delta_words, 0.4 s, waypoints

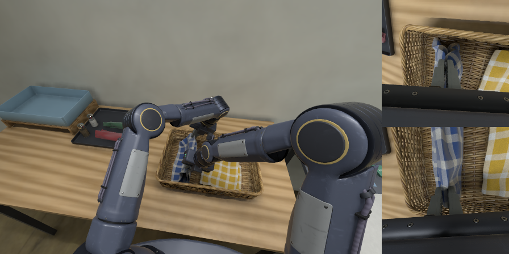R -7 614 379, -37 88 29, 90 42 -12, 10. L 16 614 553, -40 90 15, 90 42 -12, 3. Base. Head 8 45. Camera 726, 0 71 70, 100 0 0

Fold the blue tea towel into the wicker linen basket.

R right 16 down 18 near 3 tipnear 1 tipright 1 close 5 L right 16 down 18 near 2 tipaway 0 close 3 B500500500
